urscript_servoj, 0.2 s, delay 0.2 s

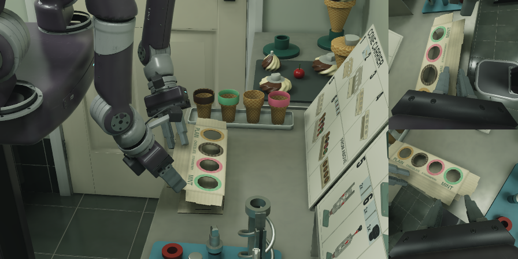R joints -7 7 78 102 149 37 -2, 329 -89 94, 38 35 -86, 63 -78 -4, 53. L joints 7 22 76 93 121 45 -46, 322 85 70, 29 -57 -77, -94 -2 -34, 22. Torso joints 818. Base. Camera 491 -1043 777, -10 85 -51, 99 10 -3
servoj([-0.1180, 0.1301, 1.3533, 1.7753, 2.6079, 0.6413, -0.0396]) # right
rq_move(112) # right
servoj([0.1209, 0.3784, 1.3230, 1.6221, 2.1055, 0.7771, -0.8090]) # left
rq_move(196) # left
set_torso([0.818])
set_base([0.000, 0.000, 0.0000])

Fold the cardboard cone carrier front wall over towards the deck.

servoj([-0.3362, -0.0679, 1.5000, 1.5326, 2.9000, 0.1983, 0.1443]) # right
servoj([0.1202, 0.3765, 1.3260, 1.6233, 2.1086, 0.7787, -0.8125]) # left
set_base([0.000, 0.000, 0.0002])
